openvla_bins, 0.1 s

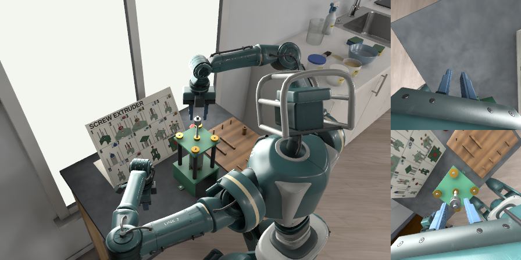R 10 -50 1143, -3 72 69, 100 -2 5, 38. L -185 277 1176, -3 73 69, -13 -68 72, 22. Base. Camera 1090, 2 -73 -68

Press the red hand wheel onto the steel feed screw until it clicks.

133 117 123 128 130 130 88 128 128 128 128 128 128 51 128 128 128
